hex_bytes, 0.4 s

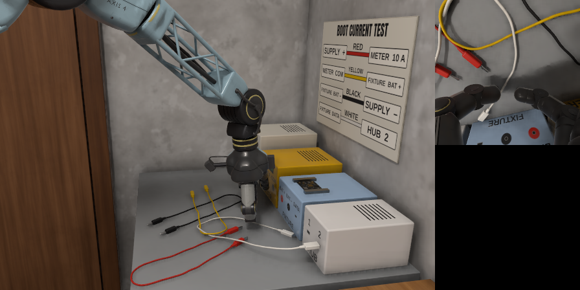R 87 433 862, 12 99 4, 15 -6 99, 19, tips 0 -22 158, 30 124 157, 0 20 160, -30 125 157. Camera 1261, 0 28 96, 100 0 0

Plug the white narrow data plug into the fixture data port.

8197F68E4800800800DE6800800800800800800800800800800800800
